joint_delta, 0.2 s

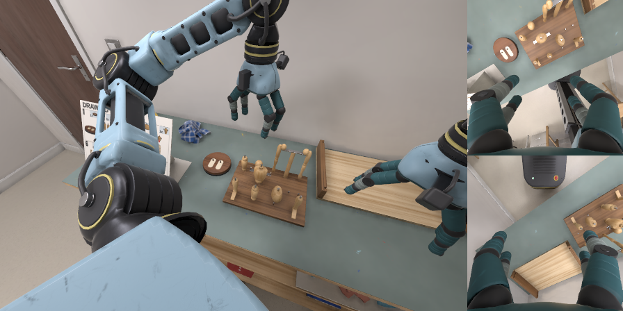R joints 92 11 -65 92 93 -115 -8, 411 7 325, 0 0 -100, 0 100 0, 112, tips 19 -66 131, 19 66 131, -19 66 131, -19 -66 131. L joints 124 74 -91 116 -66 114 -38, 361 311 364, 0 0 -100, 9 -100 0, 76, tips 19 45 131, 19 -47 131, -19 -47 131, -19 47 131. Torso joints 705. Base. Head 52 46. Camera 104 65 607, 43 55 -72, 78 -62 0

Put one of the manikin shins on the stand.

L491515492519484486575480t500489500i500511500m500511500r500489500 B500500500 E500500
